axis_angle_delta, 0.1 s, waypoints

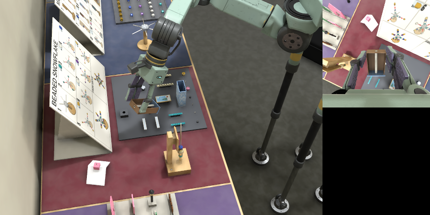R 807 179 177, 40 20 -89, 41 -91 -2, 51. Base. Camera 878 1019 1110, -11 -65 -75, -98 17 0

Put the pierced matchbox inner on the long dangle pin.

position: -1.9 0.8 3.0; rotation: 0.17 -0.92 -0.36 9.7; gripper: 4.6
base: 0.0 -0.1 0.0
